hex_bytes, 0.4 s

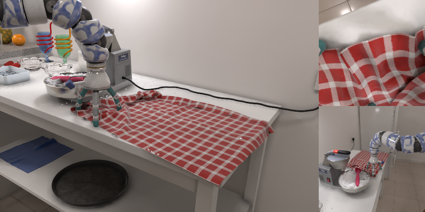R -196 392 930, -1 100 1, -11 -1 99, 142, tips 0 -81 147, 70 40 147, -70 41 147. Camera 406, 1 36 93, 100 -3 0

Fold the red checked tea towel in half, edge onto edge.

7E98007368008008001068008697FC7B87DD7F484A7E27FB
